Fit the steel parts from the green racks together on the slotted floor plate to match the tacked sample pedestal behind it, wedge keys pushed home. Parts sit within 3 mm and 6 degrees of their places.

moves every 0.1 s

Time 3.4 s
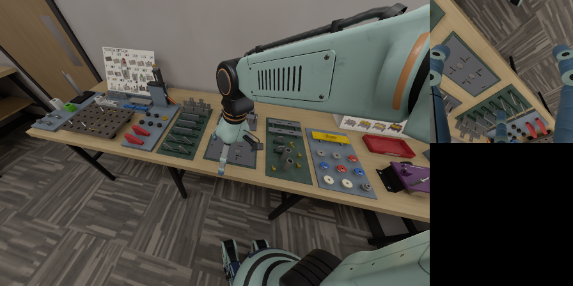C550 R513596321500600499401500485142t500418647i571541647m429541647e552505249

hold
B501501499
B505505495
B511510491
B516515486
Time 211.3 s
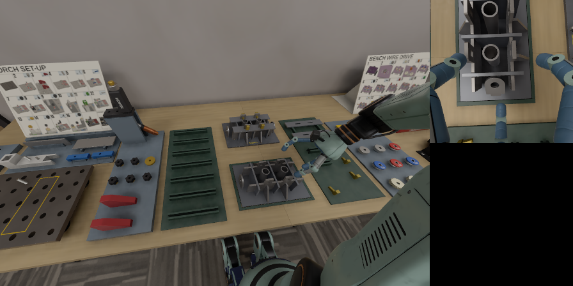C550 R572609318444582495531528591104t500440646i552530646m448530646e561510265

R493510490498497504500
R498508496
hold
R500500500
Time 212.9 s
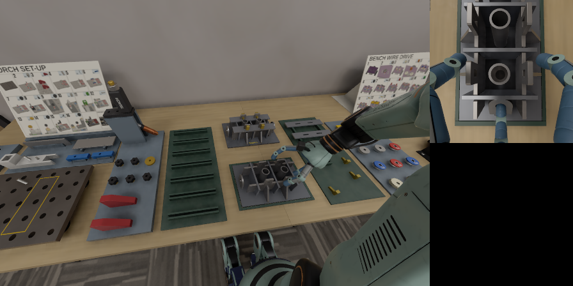C550 R565616315445583492529528591104t500440646i552530646m448530646e560510265

R498502500
R497502500m500501500
hold
hold
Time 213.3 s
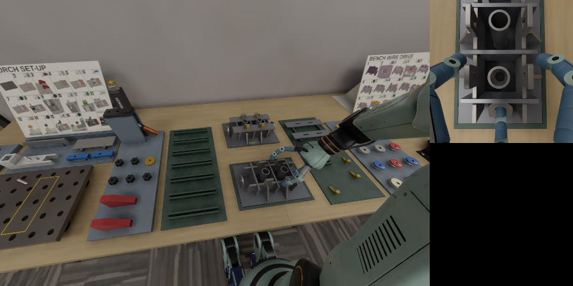C550 R564617315445583492529528591104t500440646i552530646m448530646e560510265

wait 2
R500501499m500501501
R499501498
R499501499
R498502500500500501500m499501500
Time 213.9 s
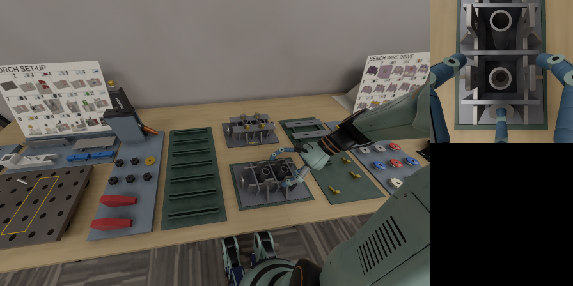C550 R564617314445583492529528591104t500440646i552530646m448530647e559510265

R500500500500500503500
R502498500499500505500
R504496500499500508500
R506494501499500511500
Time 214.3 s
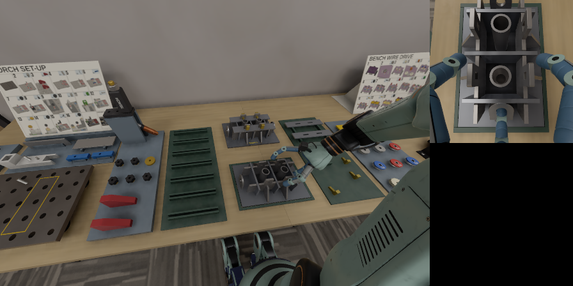C550 R565616314437578492527531591105t500440646i552530646m448531647e562511267

R508494501498500512500m499500499
R509494501498500513500
R509494501498500513500m500499500
R508495501499500511500
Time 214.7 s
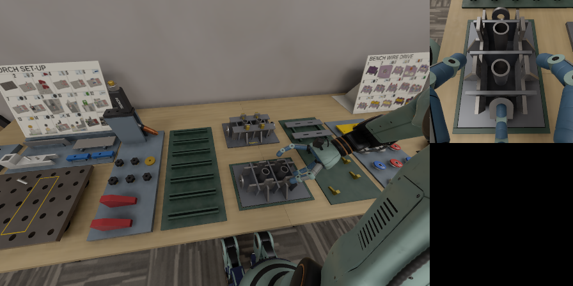C550 R568613315424564490520539590105t500440646i552530646m447531646e569515273

R505497500499500507500
hold
R500500500
hold
R499501500500500499500
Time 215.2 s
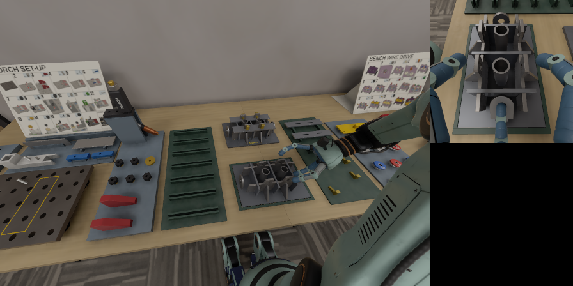C550 R569612315422561489519540590105t500440646i552530646m447530647e572517275

R497504501501500493500
R494506501502500487500
R491506499502500486500
R491506499502500487500
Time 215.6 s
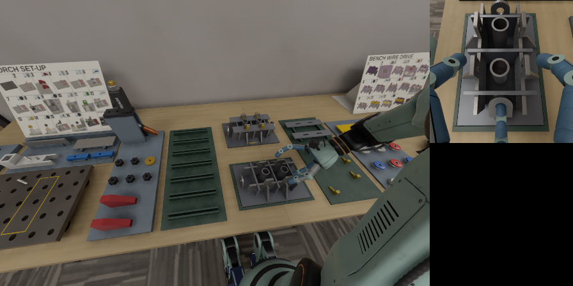C550 R567615315431572491524535591104t500440646i552530646m449529647e566513271

R492506499501500491500
R494505499501500495500m498502499
R496503500500500499500
R497502500500500502500
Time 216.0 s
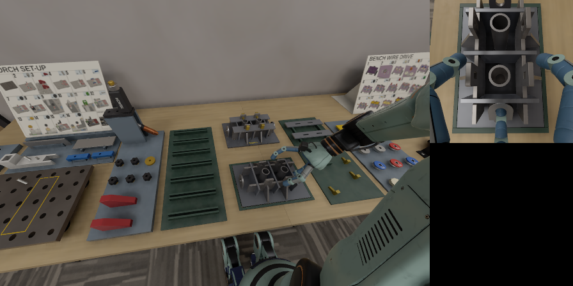C550 R564617315438578492527531591104t500440646i552530646m449529647e562512268

R499501500500500504500
R500500500499500504500
R500501500499500503500m497502500
hold
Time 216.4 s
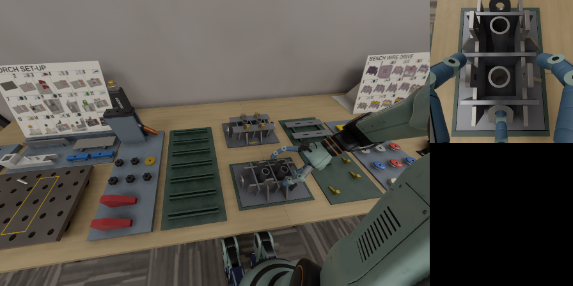C550 R564617315436576491526533591104t500440646i552530646m449530646e563512269

hold
R501500500500500504500
R503498500499500508500m497502500
R505497501498500510500m497502500
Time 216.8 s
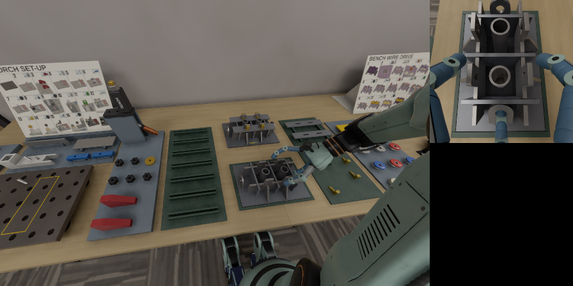C550 R564616315432573491525534591104t500440646i552530646m448530647e565513270

R506496501498500511500
R506496501499500511500
R507496501499500511500
R508496501499500512500m497502499
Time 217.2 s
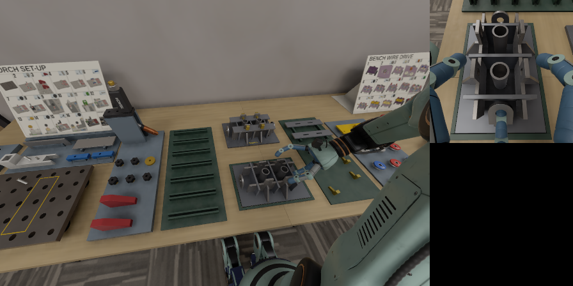C550 R566613315422562490519539590105t500440646i552530646m448531647e571516275

R509496501498500513500
R510496501498500513500
R509497501499500511500
R506498501499500508500m497501499
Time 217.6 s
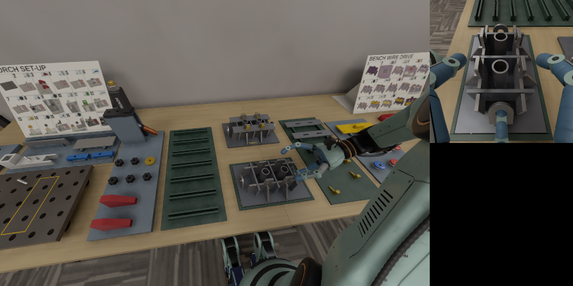C550 R570611316413548488512544589104t500440646i552530646m448531647e578521280

hold
hold
hold
R505499500499500505500
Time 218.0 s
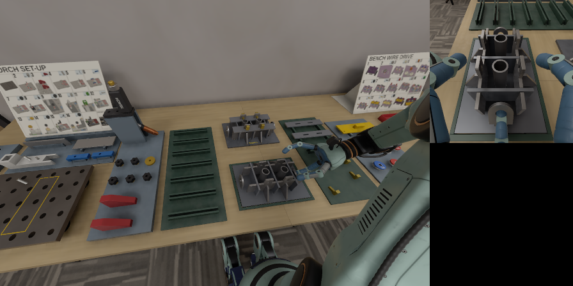C550 R571611316412545488511545589105t500440646i552530646m448531646e580522281

R509498500499500510500
R511499501499500510500m497500500
R510499501499500508500
R508499500499500507500
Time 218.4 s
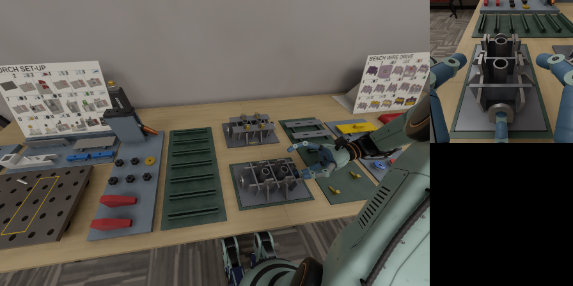C550 R574609316407534487505547588105t500440646i552530646m447531646e586527285

R507500500499500506500
R506501501499500504500m501500500
R505502501500500503500m502499500
R504501500
